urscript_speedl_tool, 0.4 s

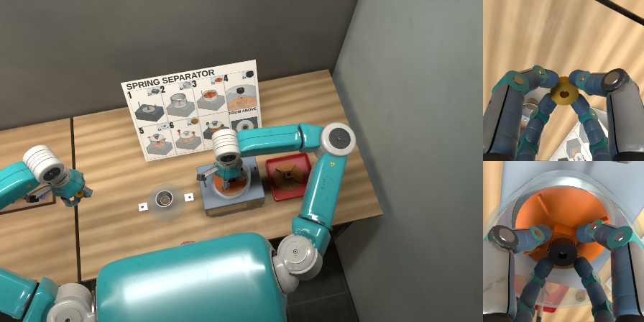R -46 1115 439, 1 100 0, 23 0 97, 35, tips 0 -24 123, 24 0 123, 0 24 123, -24 0 123. L -471 1045 359, 0 100 0, -99 0 17, 20, tips 0 16 122, 15 0 122, 0 -17 122, -18 0 122. Base. Camera 1246, -1 92 40, 100 1 0

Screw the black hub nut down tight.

speedl(in_tool([-0.001, 0.000, 0.002, -0.01, 0.00, -1.99]), a=5) # right
rq_move(185) # right
set_thumb([0.000, 0.000, 0.000]) # right
set_index([0.000, 0.000, 0.000]) # right
set_middle([0.000, 0.000, 0.000]) # right
set_ring([0.000, 0.000, 0.000]) # right
speedl(in_tool([0.000, 0.000, 0.000, 0.00, 0.00, 0.00]), a=5) # left
rq_move(244) # left
set_thumb([0.000, 0.000, 0.000]) # left
set_index([0.000, 0.000, 0.000]) # left
set_middle([-0.002, 0.000, 0.000]) # left
set_ring([0.000, 0.000, 0.000]) # left
set_base([0.000, 0.000, 0.000])
